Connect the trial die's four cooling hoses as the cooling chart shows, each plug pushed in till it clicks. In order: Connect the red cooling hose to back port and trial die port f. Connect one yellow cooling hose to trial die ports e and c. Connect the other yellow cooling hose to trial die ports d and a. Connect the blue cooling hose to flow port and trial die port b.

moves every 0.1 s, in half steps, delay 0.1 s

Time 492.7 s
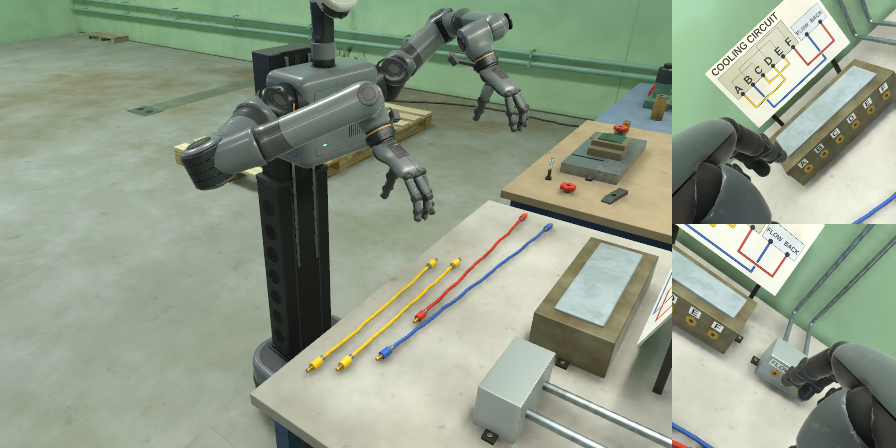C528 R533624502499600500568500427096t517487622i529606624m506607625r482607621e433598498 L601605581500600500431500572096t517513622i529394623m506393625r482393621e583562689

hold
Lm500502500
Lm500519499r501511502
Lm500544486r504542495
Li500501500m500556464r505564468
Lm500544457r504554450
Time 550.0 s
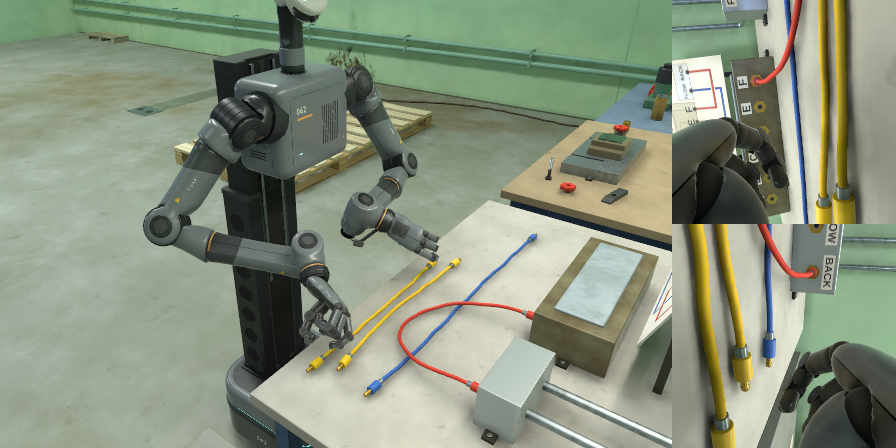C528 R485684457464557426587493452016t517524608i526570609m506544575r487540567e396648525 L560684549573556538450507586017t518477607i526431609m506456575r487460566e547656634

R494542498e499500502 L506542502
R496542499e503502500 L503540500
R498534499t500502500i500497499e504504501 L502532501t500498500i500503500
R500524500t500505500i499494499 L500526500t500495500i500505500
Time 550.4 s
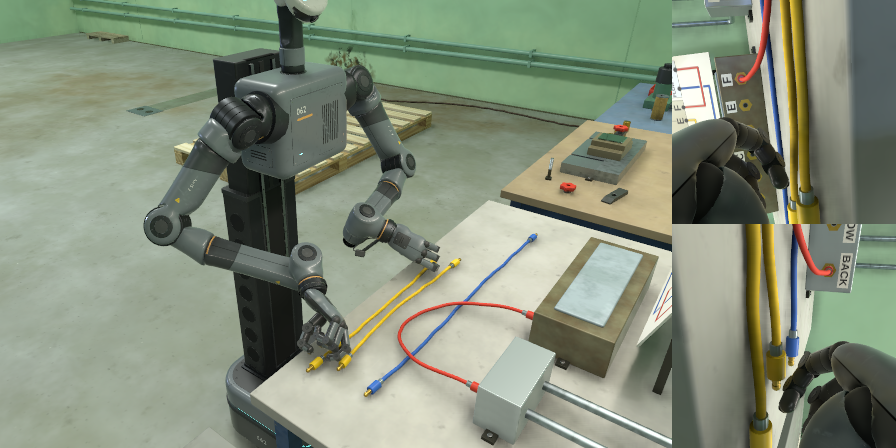C528 R484693456464557426587493451016t517524608i526569609m506544575r487540567e397648525 L561692549573556539449507586017t518477608i526431609m506456575r487460566e545657635

R502518501 L500520500
R500512500i500495500 L500510500i500505500
R500506500500500500500i500496500 L499506502i500505500
Rt500501500i500496501 Lt500499500i500505500
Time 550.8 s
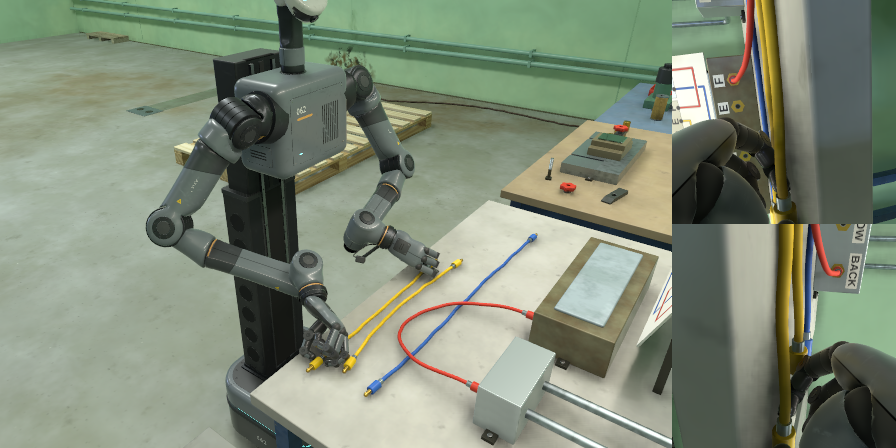C528 R484695456464557426587492452009t517528608i525564608m506544575r487540567e397649525 L561695549573556538449508586010t518472608i526436609m506456575r487460566e545658634

R497506500t500502500i500496500 Lt500498500i500505500
Rt500503500i500496500 Lt500497500i500505500
Rt500503500i500495500 Lt500501500i500501500
Rt500499500i500500501 Lt501493497i500507496m500500498r500500499
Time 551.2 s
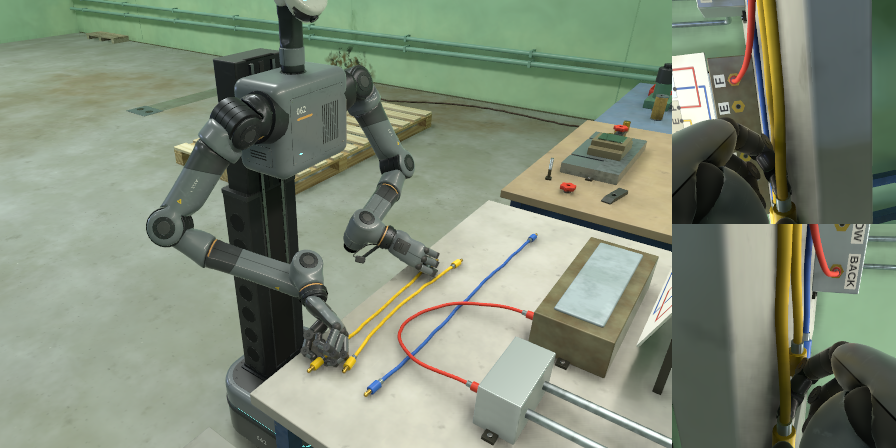C528 R485695456465557426587491452005t517530608i525560609m506544575r487540567e397649526 L561695549573556538449508586006t518471608i525440609m506456575r487460566e545658635

Rt501507497i499493497m500500499r500500499 Lt502485492i499514491m500500497r500500497
Rt502515492i499486491m500500497r500500497 Lt503479489i499519487
Rt503522488i498481487 Li498518488m500500497r500500497
Rm500500497r500500497 Lt504479489i498520487m500500497r500500497
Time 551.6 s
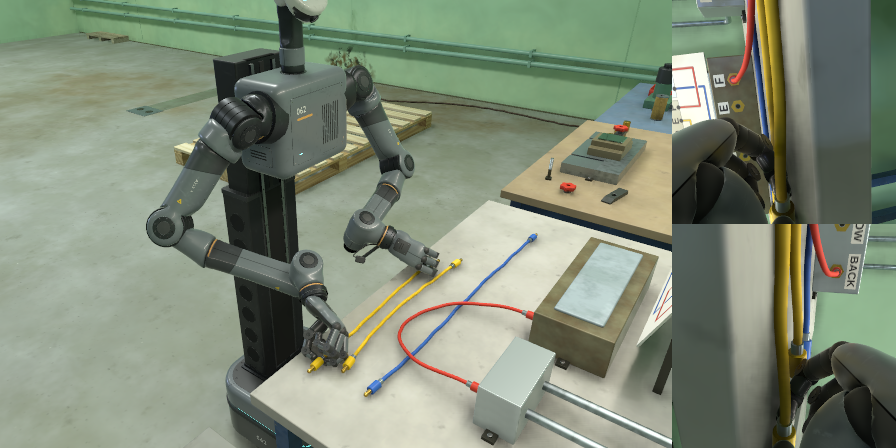C528 R485695456465557426587492452004t516531607i525559608m506544573r487541565e397649526 L561695550573556538449508586004t516469607i525440608m506456572r487460564e545658635

Rt505522488i498480487m500500497r500500497 Lt505479489m500500497r500500497
R497504500t507524487i498478485m500500497 L500502500t506477487i498522485m500500497r500500497
R497498500t508524486i498477484m500500497r500500497 L500496500i498523484m500500497r500500497
R503490502500498500500m500500497r500500497 L503488500502502501500t507475486i498524484m500500497
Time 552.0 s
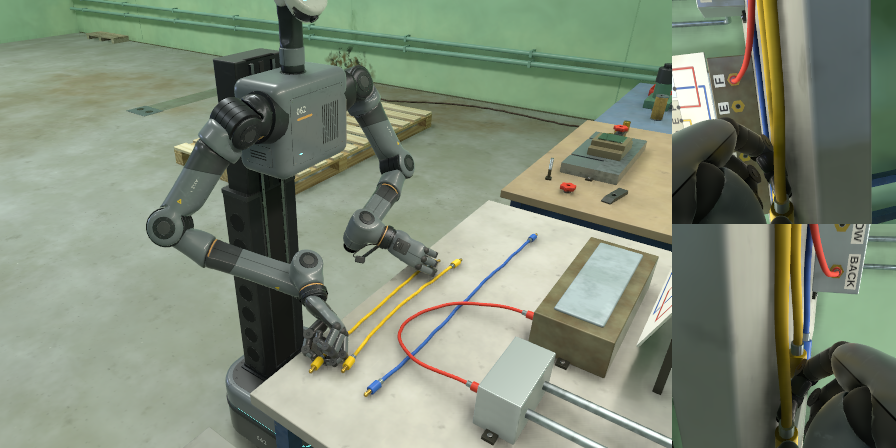C528 R485695457464557426587492452003t513532607i525559609m506544570r487541562e397649526 L561695549573556539449508586004t515468607i525440609m506456568r487460560e545658634

R516476502499494502500t509525485m500500497 L514476498500506500500i498524483m500500497r500499498
R535464505499486502500m500500497r500501497 L531470499500514500500
R558462508500476500500 L554468499501520498500t508476486i498523483m500499498r500499498
R578462511498470499500t509520489i499481487m500500497r500501498 L571468497500526497500t509475484i498523481m500499498r500499499e558456543
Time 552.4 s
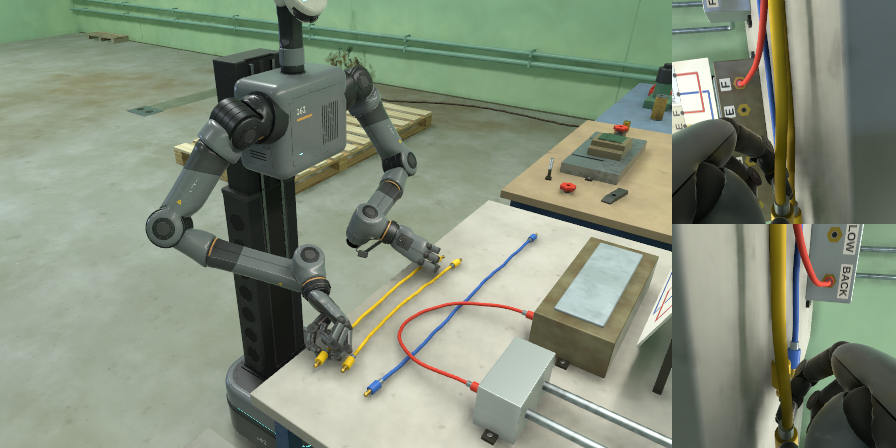C528 R490690458470557423591492459003t513532608i525559609m506544566r487541558e399648522 L566690549576556533455507589003t513468608i525441610m506456565r487459558e551654639

R590464512497466500500t509521488i498480486m500501498r500501499 L578470495498530499500e561446548
R596466515497462500500t510524485i499478483r500501499 L579474494498532499500e557442550
R597472516498462499500t509525484i498477482m500501499 L576478491498532499500r500499499
R599476520498462499500e542494454 L572480486498532499500
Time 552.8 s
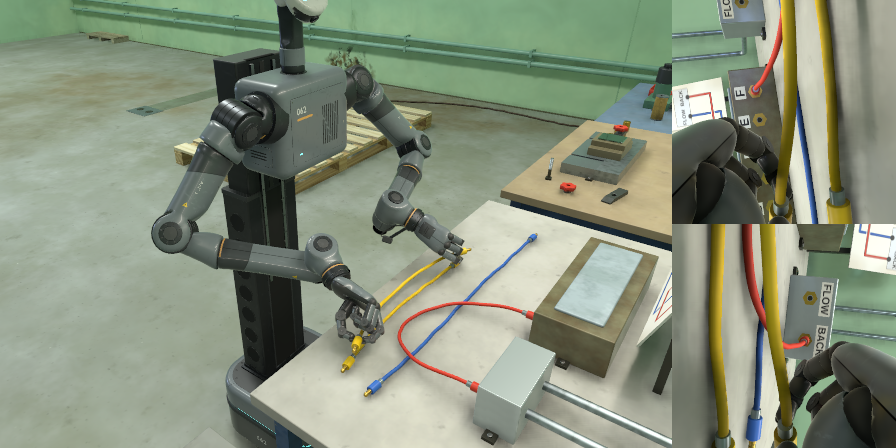C528 R511682460491555417598492484003t514532608i525559609m506545564r486542556e406649513 L583684547582555516476508597002t513467607i525441610m506455563r487458557e563642649

R598478524498462499500e546492455 L569482483498532499500
R599480527498464499500e549494457 L566486484500532500500
R599484530498464499500 L561488482500532500500
R599486533500464497500 L557490479498530499500t511477486
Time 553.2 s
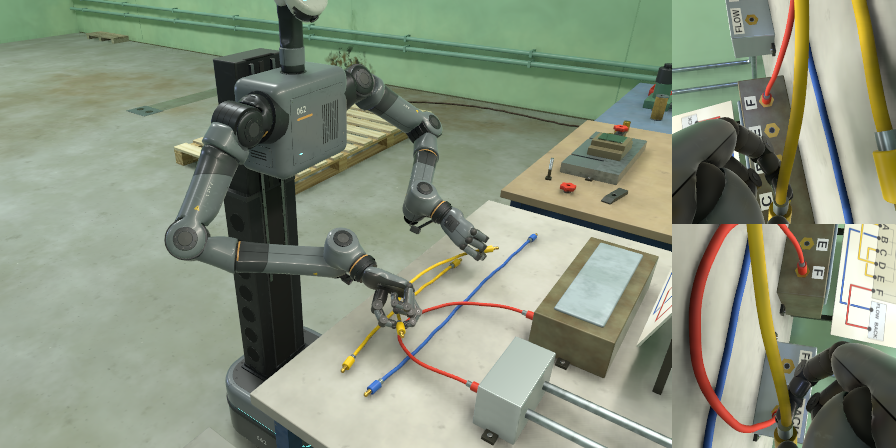C528 R534678465514554417599491511003t514532608i525559609m506545563r486543556e418648504 L598680543584554496500508600002t513467607i525441610m506455563r486457556e569631655

R598490534501464498500 L553494478498530499500
R597494536500466500500 L549498477498530499500
R597496539498466499500 L547498476498528499500
R596500543498466499500 L543500475500528500500
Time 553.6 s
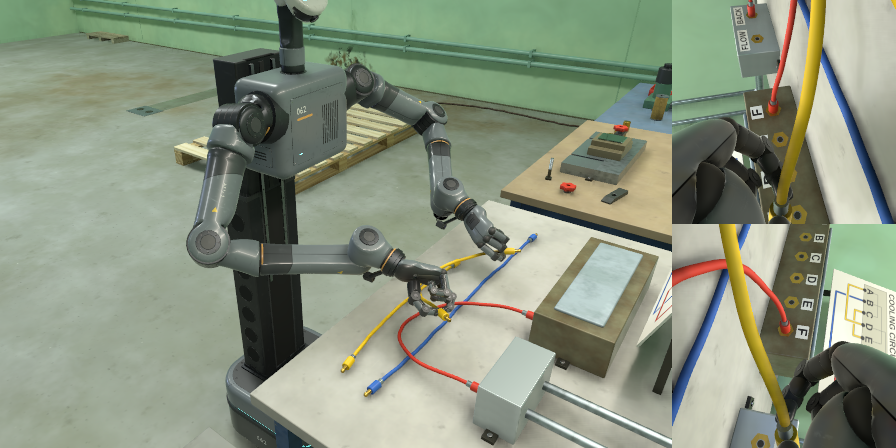C528 R556676473534553423593491535003t513533607i525559609m506545563r486543556e432647498 L609678537582553477522509597003t513467607i525441610m506455563r486457556e572626655

R595502545500468500500 L540502473500528500500
R595504547500468500500t510524485 L535504472498528499500
R594504549498468499500 L532504472498528499500t511476485i499524480
R590504548498468499500 L530506475500526500500
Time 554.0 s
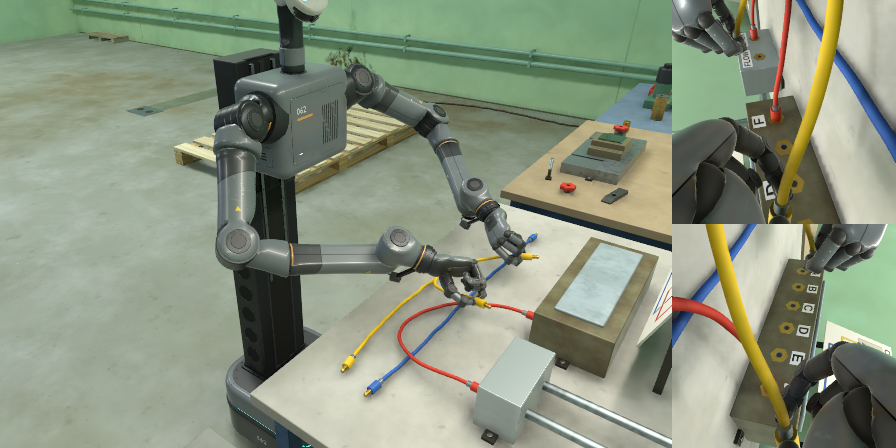C528 R578677483552552432582492556003t513533607i525559609m506545563r486543556e449644495 L618679530576552460542509590003t514467607i525441610m506455563r486457556e570631651

R584504546500470500500 L526504477500524500500
R569504539500476500500 L519504479500520500500
R549502529500484500500 L512502484500514500500
R528502517503490500500 L507500491498508499500
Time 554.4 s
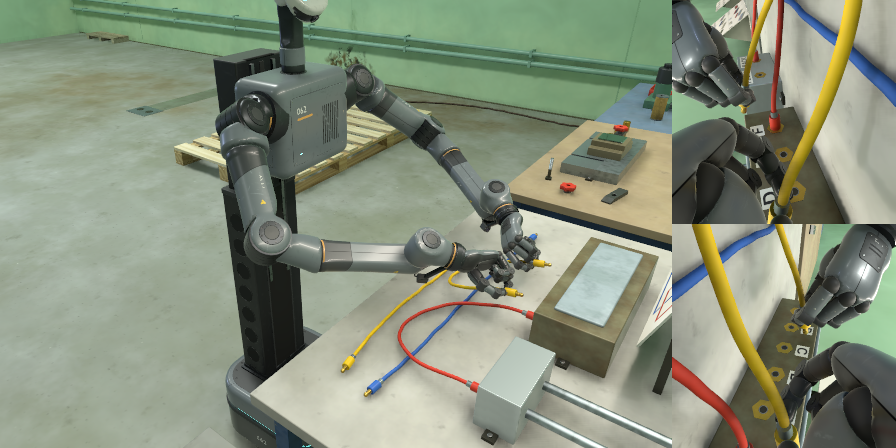C528 R595678492564551443570492571003t514533608i525559609m506545563r486543556e463640494 L623680525568552448556508582003t515467608i525441610m506455563r486457556e568636645

R511500509t511524485 Lt509481489i499520484m500500499r500499499
R502498504500498500500t511520488i499480485m500500499r500501499 Lt509485492i499517487m500499498
Rt510516492i499484489m500501498 Lt508489495i499513491
Rt509511494i499487492
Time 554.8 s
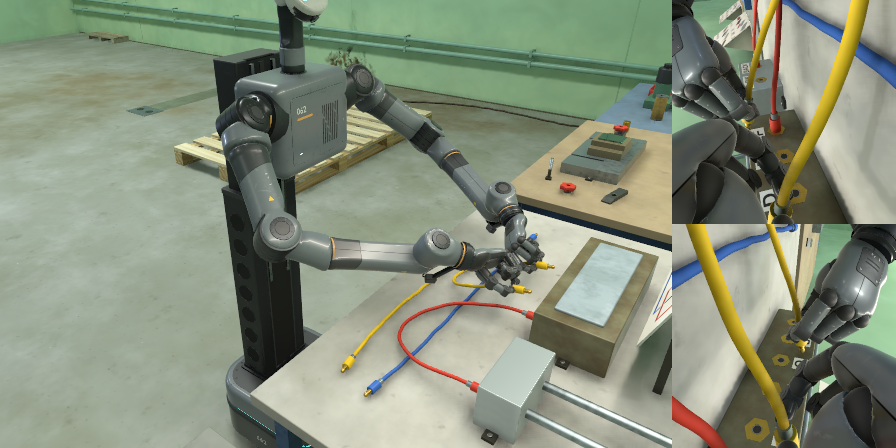C528 R598677494566551445567492573003t516532608i525559609m506545563r486543556e465639494 L623680524567551446558509581000t519465607i525445608m506455562r486457555e568637644

Rm500501500 Lt498492497i499507498m500500501r500500501
Rm500499501 Lt498490497i499508497
R498500499t502512495i499488492r500500501 Lt496503503i500498504m500502513r501503511
Lt498499502i500501502
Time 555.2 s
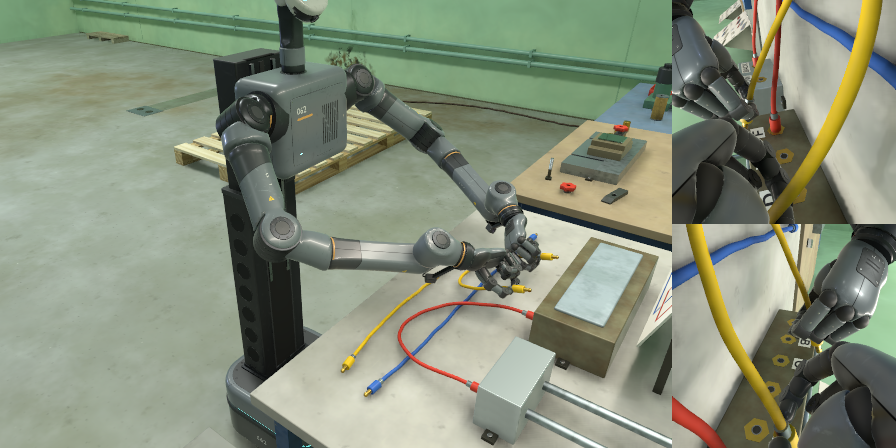C528 R598678493566552445567492573005t521531608i525559609m506546562r486543555e465639494 L623680524567551446558509581000t519460605i524450606m506454563r486457556e568637644

Lt499498502i500502502
Li500504500
Lt500495500r500500501
Rt498508497i500494499m500500501 Lt500494499
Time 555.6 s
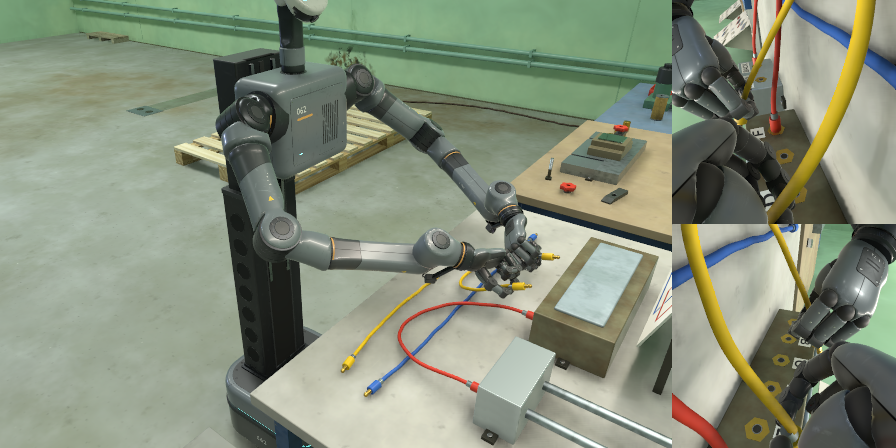C528 R598678493566552445567492573000t521538605i524551604m506545562r486544556e465639494 L623680524567551446558509581000t517461609i524450609m506456574r487460566e568637644

Rt498510495i499493497 Li500503498
Rt499512494i499490495 Lt500493499
Rt501515492i499486491 Lt502492495i500507495
Rt502517490i499484489 Lt504483489i499516488m500500497r500500497
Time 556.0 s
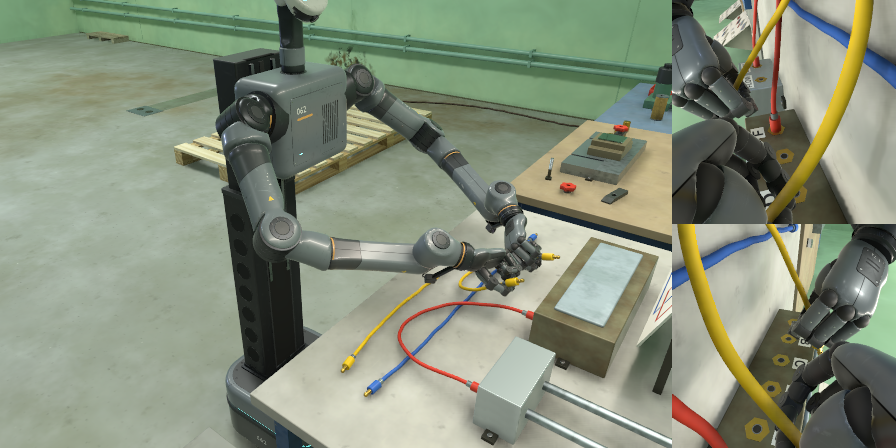C528 R598678493566552445567492573000t519540605i524550606m506545563r486544556e465639494 L623680524567551446558509581000t516459609i524449610m506456575r487460566e568637645

Rt499501503i500500503m500499512r501497510 Lt506475481i498523479
Rt499502502 Lt506475481i498523478m500500497r500500497
Rt499498501i500501501 Lt507477483i498522480m500500497r500500497
Rt500502499i500498499m500501500r500500501 Lt508480486i499517484m500500497r500500497
